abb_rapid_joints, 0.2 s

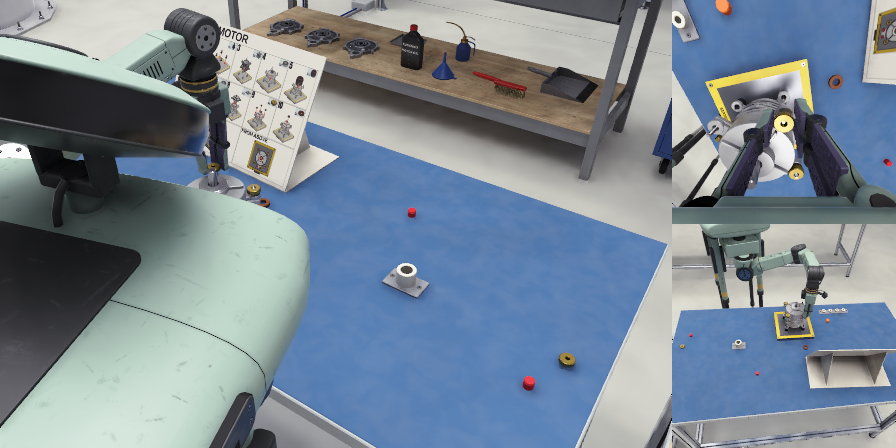R joints -71 110 76 89 70 104 -83, 701 201 168, 0 0 -100, 87 -49 0, 24. Torso joints 617. Base. Camera -195 -334 796, 76 24 -61, 30 -95 0
MoveAbsJ [-70.7,109.8,75.6,88.7,69.9,103.9,-83.4], vmax, fine, tool0;
g_MoveTo 23.7;
Set_torso [616.8];
Set_base [0.0,0.0,0.0];

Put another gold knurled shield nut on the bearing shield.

MoveAbsJ [-70.9,109.4,76.0,89.4,70.3,103.4,-83.5], vmax, fine, tool0;
g_MoveTo 12.0;
Set_base [-0.1,-0.1,0.0];
